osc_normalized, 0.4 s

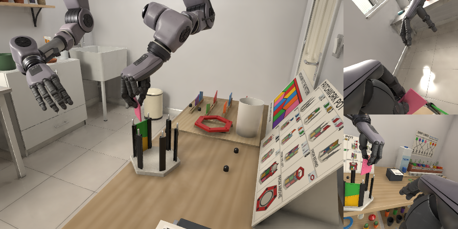R 351 12 183, -16 43 -89, 63 73 24, 96, tips 15 -12 123, 26 105 124, 5 106 125, -16 106 122, -40 102 103. L 321 250 210, 0 0 -100, -71 70 0, 0, tips 15 -39 124, 21 -53 125, 5 -53 125, -12 -42 56, -28 -40 51. Base. Camera 830 567 426, -85 -35 -39, -39 92 2

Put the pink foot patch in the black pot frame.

[0.000, 0.000, 0.000, 0.000, 0.000, 0.000, -1.00, 0.000, 0.000, 0.000, 0.000, 0.000, 0.000, 0.000, 0.000, 0.000, 0.000, 0.000, 0.000, 0.000, 0.000, 0.000, 0.000, 0.000, 0.000, 0.000, 0.000, 0.000, 0.99, 0.000, 0.000, 0.000, 0.000, 0.000, 0.000, 0.000, 0.000, 0.000, 0.000, 0.000, 0.000, 0.000, 0.000, 0.000, 0.061, 0.000, 0.000]
